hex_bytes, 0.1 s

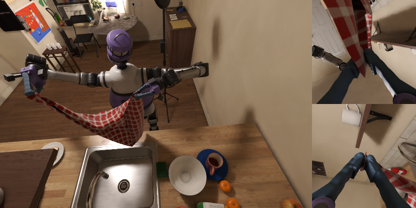R -499 364 368, 39 5 -92, -2 100 5, 1. L -135 536 498, -89 15 -43, 42 -10 -90, 2. Camera 1004, -5 78 63, 100 6 0

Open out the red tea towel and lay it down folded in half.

8628DD7C77A77FF80AFFF79E86176C8238458FCFFF
